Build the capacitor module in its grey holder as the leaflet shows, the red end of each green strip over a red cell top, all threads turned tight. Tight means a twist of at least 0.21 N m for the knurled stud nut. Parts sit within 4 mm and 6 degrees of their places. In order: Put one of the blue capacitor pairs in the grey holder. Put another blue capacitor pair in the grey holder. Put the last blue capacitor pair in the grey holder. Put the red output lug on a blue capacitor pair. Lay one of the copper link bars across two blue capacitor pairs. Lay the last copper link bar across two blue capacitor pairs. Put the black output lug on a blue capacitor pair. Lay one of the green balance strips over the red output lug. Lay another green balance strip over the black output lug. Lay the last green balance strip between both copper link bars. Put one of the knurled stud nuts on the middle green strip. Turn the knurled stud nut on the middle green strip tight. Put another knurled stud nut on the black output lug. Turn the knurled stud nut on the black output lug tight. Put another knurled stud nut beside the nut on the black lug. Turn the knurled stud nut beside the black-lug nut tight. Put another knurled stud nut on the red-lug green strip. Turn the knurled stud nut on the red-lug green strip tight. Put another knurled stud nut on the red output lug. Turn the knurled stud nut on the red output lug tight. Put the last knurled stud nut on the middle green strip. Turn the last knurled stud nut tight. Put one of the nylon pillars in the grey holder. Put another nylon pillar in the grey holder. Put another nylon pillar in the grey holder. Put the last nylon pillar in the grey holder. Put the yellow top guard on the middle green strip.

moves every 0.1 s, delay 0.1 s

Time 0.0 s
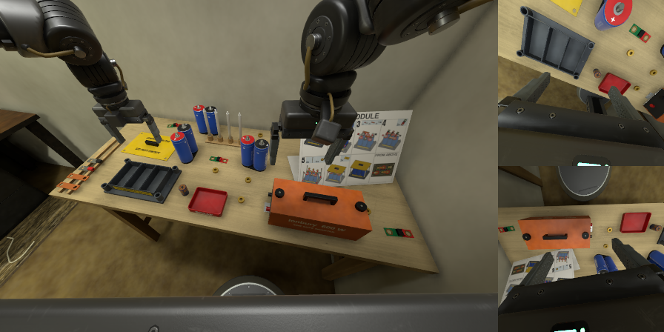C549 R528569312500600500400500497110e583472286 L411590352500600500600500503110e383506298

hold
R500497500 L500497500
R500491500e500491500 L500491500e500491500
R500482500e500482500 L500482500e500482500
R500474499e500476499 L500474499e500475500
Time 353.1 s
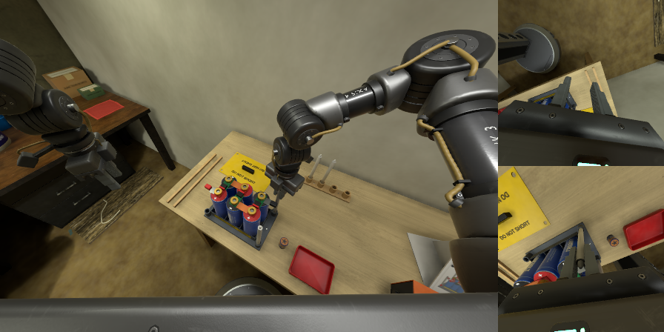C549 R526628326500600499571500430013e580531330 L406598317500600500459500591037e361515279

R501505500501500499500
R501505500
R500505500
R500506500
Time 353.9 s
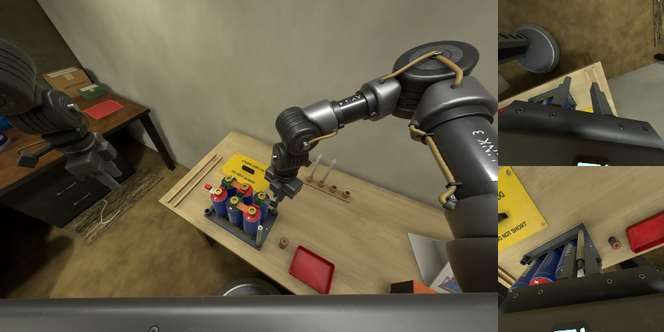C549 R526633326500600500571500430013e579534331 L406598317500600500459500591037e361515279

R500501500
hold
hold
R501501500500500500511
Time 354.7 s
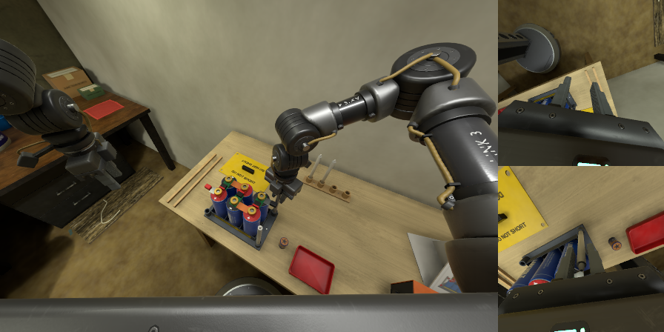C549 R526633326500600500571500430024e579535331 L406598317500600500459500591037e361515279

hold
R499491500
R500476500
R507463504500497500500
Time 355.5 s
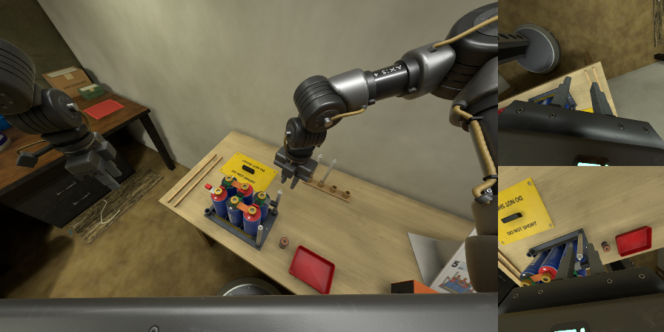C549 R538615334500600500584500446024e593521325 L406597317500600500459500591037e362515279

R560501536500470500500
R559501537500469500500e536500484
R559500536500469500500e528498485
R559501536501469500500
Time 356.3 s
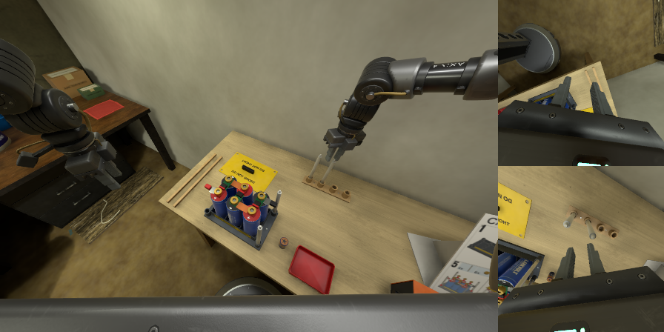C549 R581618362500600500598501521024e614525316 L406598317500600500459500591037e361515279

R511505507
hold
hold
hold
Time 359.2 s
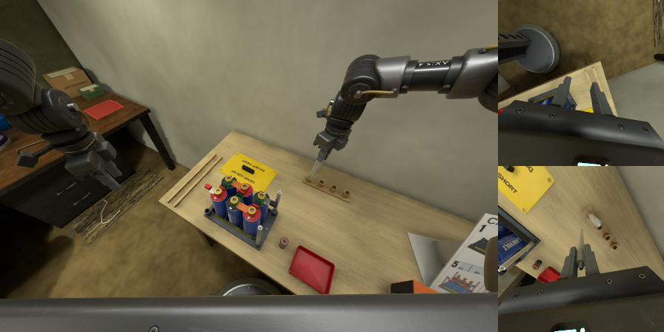C549 R561613356501600501579499562013e604520320 L406598317500600500459500591037e362515279

R439473481499469501500
R439473481500469500500
R439472481500470500500
R439473481500470500500
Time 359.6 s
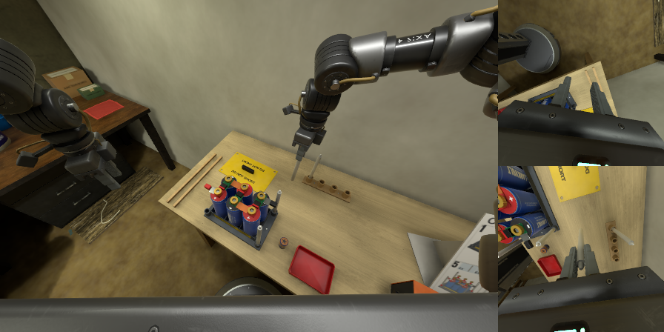C549 R537602348501600501545499589013e586511322 L406597317500600500459500591037e361514279

R439472481500469501500
R440473481500469501500
R441475481499470500500e449479491
R442478482499471500500e448481489
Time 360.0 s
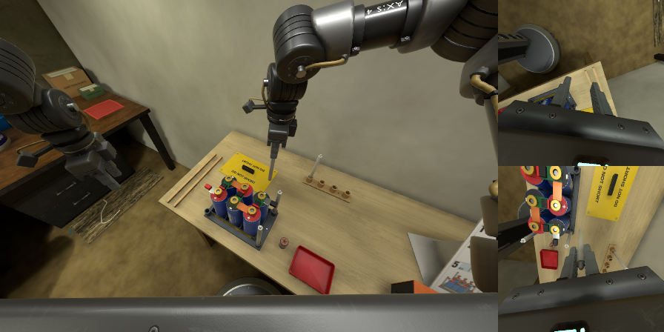C549 R512591340500600501503499600013e566502319 L406597317500600500459500591037e361515279

R451486485500476500500e456488490
R463494488500482501500e468495493
R480500493500489501500
hold
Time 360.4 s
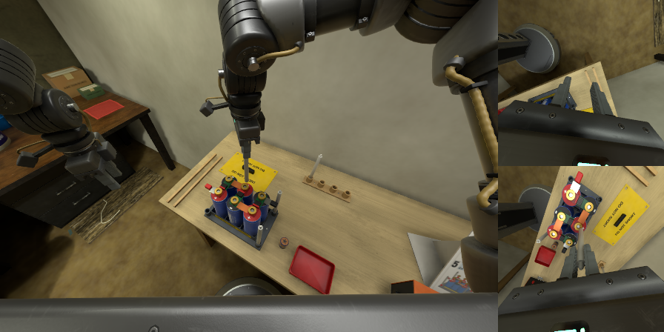C549 R494586334500600500472500596013e553499316 L406597317500600500459500591037e362514279

R501500501
hold
hold
B500500504
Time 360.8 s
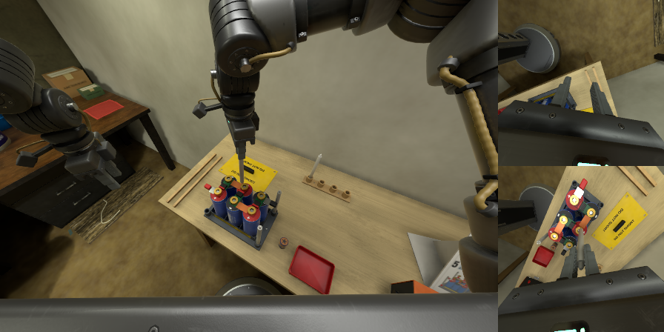C549 R493586334499600500471500596013e552499316 L406597317500600500459500591037e361514279

B500500517
B500500535
R499500499 L499500499 B500500552
L497500498 B500500563
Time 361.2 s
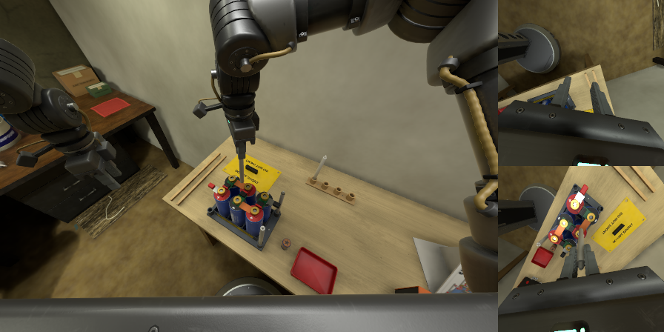C549 R493586334499600500471500596013e549499317 L406597317499600500459500591037e359514275

B500500568
R498499499 L498500498 B500500566
B500500559
B500500547
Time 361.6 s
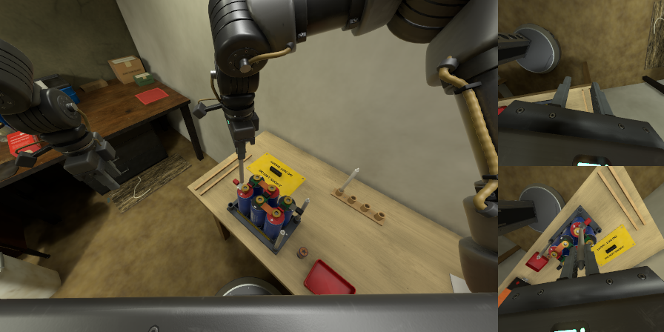C549 R493586333500600500471500596013e551499317 L406597317500600500459500591037e361515275

R503500500 L503499501 B500500530
hold
R503500501 L503500502
hold
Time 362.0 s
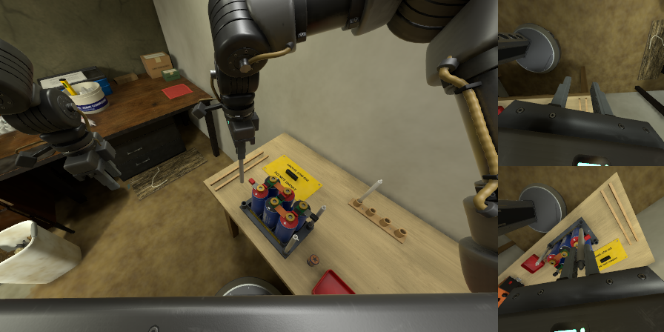C549 R493586334500600500471500596013e553499316 L406597317500600500459500591037e362515279

hold
hold
hold
hold
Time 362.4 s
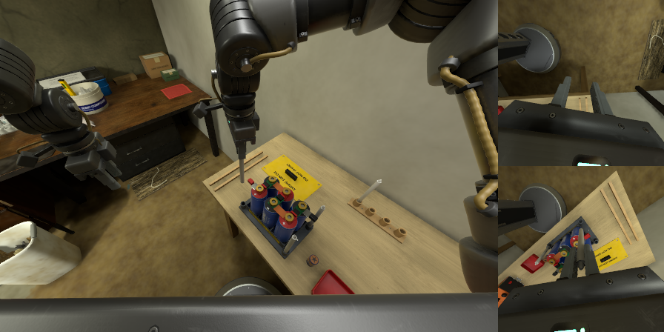C549 R494586334499600500471500596013e552499316 L406597317500600500459500591037e361515279

hold
hold
R501513500
R500527500
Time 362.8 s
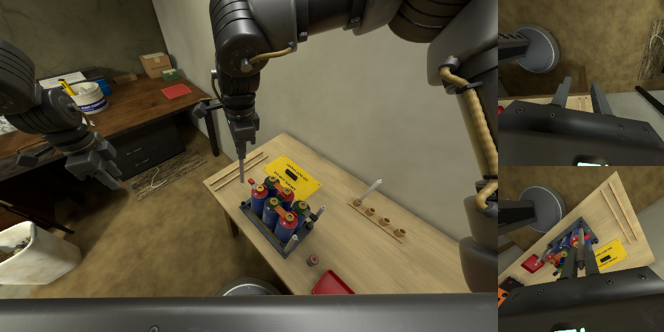C549 R494586334499600500471500596013e552500316 L406597317500600500459500591037e361514279

R499544499
R499553500
R500559500
R500557500500500500500
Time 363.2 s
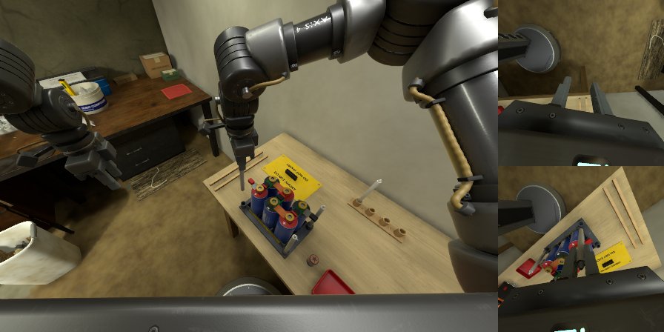C549 R494604334500600500471500596013e550513323 L406597317500600500459500591037e362515279

R500545499
R500532499
R500517500
hold
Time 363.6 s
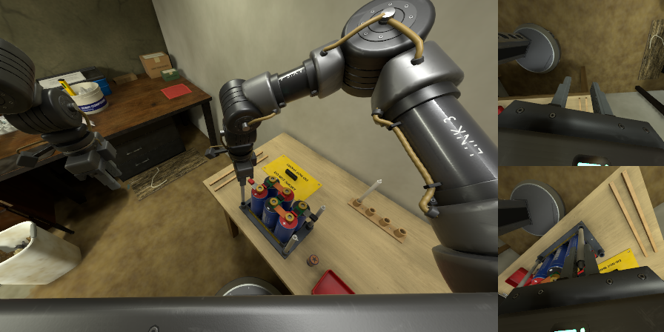C549 R493621333500600500471500596013e548523327 L406597317500600500459500591037e362515279

R501501500
hold
hold
hold
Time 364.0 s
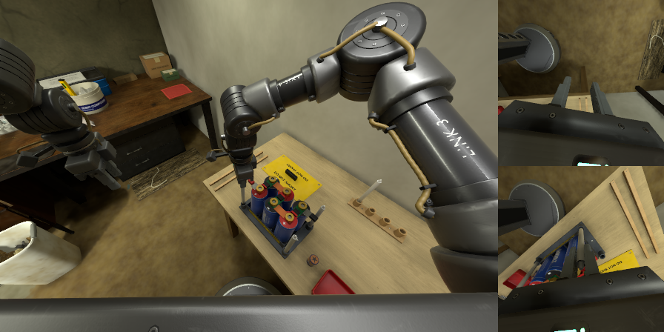C549 R494622334500600500471500596013e548523327 L406597317500600500459500591037e361515279

R500500500
R500501500
R500502499
R500504499
R500505500
R500505500
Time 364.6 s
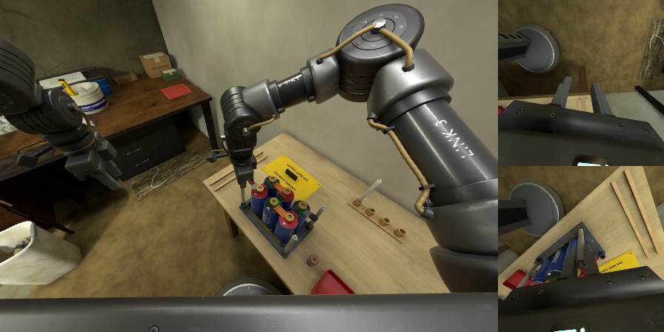C549 R493623333500600500471500596013e548524327 L406597317500600500459500591037e361515279

R500505500
R500505500
R500505500
R500505500
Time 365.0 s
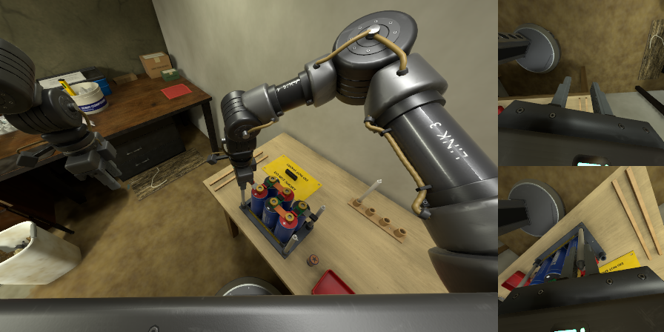C549 R493626333500600500471500596013e547526328 L406597317500600500459500591037e362514279

R500506500
R500505500
R500505499
R501505499
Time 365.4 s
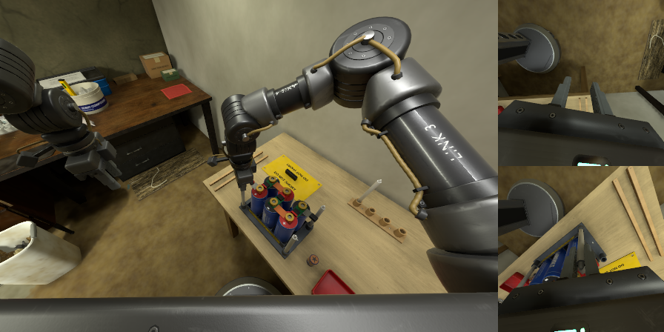C549 R493628334500600500471500596013e547527328 L406597317500600500459500591037e361514279

R501506500
R500505500
R500505500
R500505500
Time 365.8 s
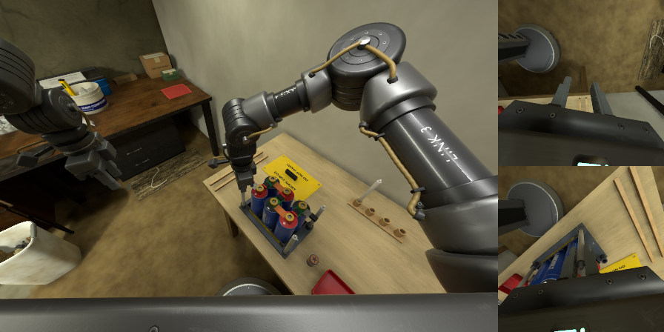C549 R493630333500600500471500596013e546529328 L406597317500600500459500591037e361514279

R500506500
R500505500
R501504499
hold
